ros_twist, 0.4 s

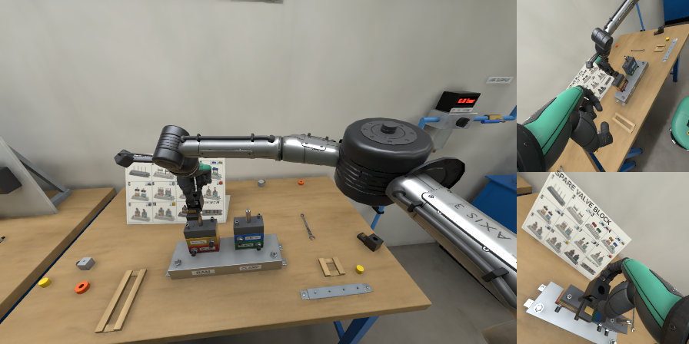R 540 122 271, -1 -1 -100, 100 -1 0, 34, tips 15 22 124, 24 71 125, 7 71 125, -10 43 56, -22 42 51. L 271 328 446, 0 0 -100, -86 51 0, 12, tips 17 -28 106, 17 -67 108, 6 -44 74, -10 -40 66, -21 -39 59. Base. Camera 115 -11 602, 85 -10 -52, -11 -99 1

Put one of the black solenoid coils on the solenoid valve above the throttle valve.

right_twist: {linear: {x: -0.012, y: -0.006, z: -0.019}, angular: {x: 0.09, y: 0.03, z: 0.02}}
right_gripper: {position: 0.019}
right_thumb: {thumb_x: 0.000, thumb_y: 0.000, thumb_z: 0.000}
right_index: {index_x: 0.000, index_y: 0.000, index_z: 0.000}
right_middle: {middle_x: 0.000, middle_y: 0.000, middle_z: 0.000}
right_ring: {ring_x: 0.000, ring_y: 0.000, ring_z: 0.000}
right_little: {little_x: 0.000, little_y: 0.000, little_z: 0.000}
left_twist: {linear: {x: 0.000, y: 0.000, z: 0.000}, angular: {x: 0.00, y: 0.00, z: 0.00}}
left_gripper: {position: 0.012}
left_thumb: {thumb_x: 0.000, thumb_y: 0.000, thumb_z: 0.000}
left_index: {index_x: 0.000, index_y: 0.000, index_z: 0.000}
left_middle: {middle_x: 0.000, middle_y: 0.000, middle_z: 0.000}
left_ring: {ring_x: 0.000, ring_y: 0.000, ring_z: 0.000}
left_little: {little_x: 0.000, little_y: 0.000, little_z: 0.000}
cmd_vel: {linear: {x: 0.000, y: 0.000}, angular: {z: 0.000}}
